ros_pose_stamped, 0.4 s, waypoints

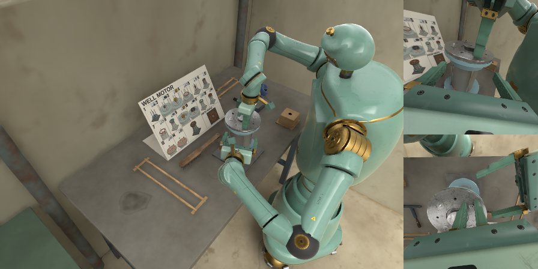R 395 72 236, 0 0 -100, 23 97 0, 17. L 407 119 199, -3 -99 -14, -100 4 0, 108. Base. Camera 374 871 952, 18 -69 -70, -97 -24 -1
right_pose: {position: {x: 0.3946, y: 0.0717, z: 0.2364}, orientation: {x: 0.118, y: 0.993, z: -0.001, w: 0.001}}
right_gripper: {position: 0.0173}
left_pose: {position: {x: 0.4069, y: 0.1193, z: 0.1991}, orientation: {x: 0.523, y: -0.543, z: 0.457, w: 0.472}}
left_gripper: {position: 0.1083}
base: {forward: 0.0000, left: 0.0000, turn_left: 0.000}

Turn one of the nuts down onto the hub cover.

right_pose: {position: {x: 0.3947, y: 0.0721, z: 0.2374}, orientation: {x: -0.140, y: 0.990, z: -0.002, w: 0.000}}
right_gripper: {position: 0.0133}
left_pose: {position: {x: 0.4071, y: 0.1194, z: 0.1995}, orientation: {x: 0.524, y: -0.546, z: 0.455, w: 0.469}}
base: {forward: -0.0001, left: -0.0004, turn_left: 0.001}
